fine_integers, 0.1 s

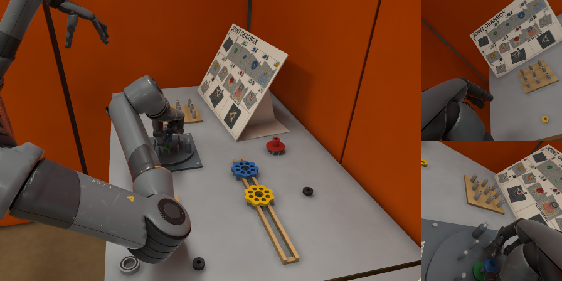R 499 78 45, 2 -1 -100, 82 57 1, 8, tips 18 28 108, 25 61 109, 6 45 64, -14 43 56. L 398 458 258, 0 0 -100, -100 0 0, 96, tips 17 13 122, 29 -106 123, 6 -107 125, -18 -107 121. Base. Camera 170 -708 559, 44 73 -52, 86 -51 0
49907,7793,4468,14468,27654,-68,797,1767,2839,10768,2524,6112,10888,560,4462,6360,-1358,4297,5591,39792,45790,25813,22211,-22211,5,9600,1685,1266,12195,2906,-10598,12349,560,-10691,12459,-1799,-10702,12099,0,0,0

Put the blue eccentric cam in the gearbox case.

49916,7806,3953,14462,27661,-64,0,1842,3237,10590,2529,5549,10629,560,4464,6350,-1348,4302,5583,39804,45773,25818,22213,-22214,1,9600,1685,1266,12195,2906,-10598,12349,560,-10690,12459,-1799,-10702,12099,-1,-1,-2
